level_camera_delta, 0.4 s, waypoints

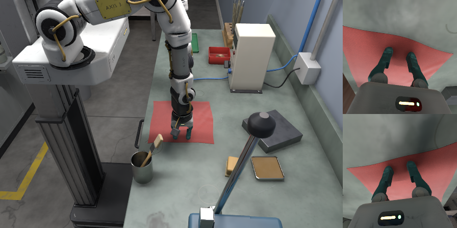R 31 688 656, 0 100 0, -100 0 3, 30. L 38 688 842, 0 100 0, 100 0 -3, 30. Camera 704, -1 67 75, 100 1 0

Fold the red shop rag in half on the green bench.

R500504501500500500490 L499505500500500500490
